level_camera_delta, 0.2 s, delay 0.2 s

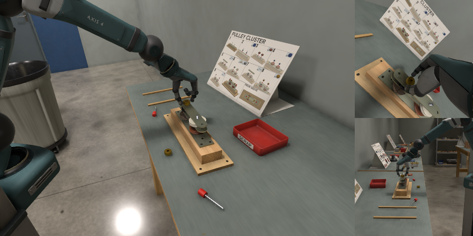R 8 372 747, 0 100 0, 91 0 42, 17, tips 15 24 124, 15 70 125, 6 43 74. Base. Camera 505, -3 51 86, 100 7 0

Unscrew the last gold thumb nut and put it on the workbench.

R500500500500500500495t500502501i500494500m500500500 B500500500
